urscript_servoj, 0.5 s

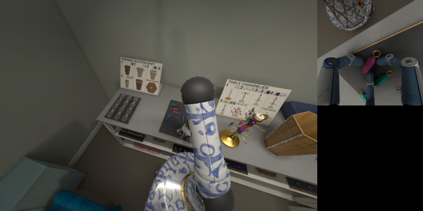R joints -40 41 -26 131 60 19 -73, 378 92 830, 0 -1 -100, 82 57 0, 34, tips 0 -25 132, 22 12 132, -21 12 133. Torso joints 590. Base. Head 20 52. Camera 11 176 1607, 58 21 -79, 34 -94 0
servoj([-0.6940, 0.7236, -0.4480, 2.2950, 1.0410, 0.3317, -1.2740])
rq_move(194)
set_thumb([0.000, -0.025, 0.132])
set_index([0.022, 0.012, 0.132])
set_middle([-0.021, 0.012, 0.133])
set_torso([0.590])
set_base([0.000, 0.000, 0.0000])
set_head([0.3480, 0.9083])

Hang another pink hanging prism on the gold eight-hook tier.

servoj([-0.6744, 0.7300, -0.4265, 2.2935, 1.0582, 0.3172, -1.2929])
rq_move(208)
set_thumb([0.000, -0.020, 0.132])
set_index([0.018, 0.010, 0.132])
set_middle([-0.017, 0.010, 0.132])
